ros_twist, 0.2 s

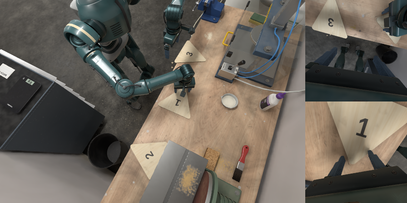R 550 -115 908, 0 0 -100, -87 -50 0, 70. L 417 9 1088, 0 0 -100, 0 -100 0, 110. Camera 633 -510 1752, -24 28 -93, 88 47 -8

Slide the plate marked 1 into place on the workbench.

right_twist: {linear: {x: 0.005, y: -0.056, z: -0.001}, angular: {x: 0.00, y: 0.00, z: 0.00}}
right_gripper: {position: 0.070}
left_twist: {linear: {x: 0.000, y: 0.000, z: 0.000}, angular: {x: 0.00, y: 0.00, z: 0.00}}
left_gripper: {position: 0.110}
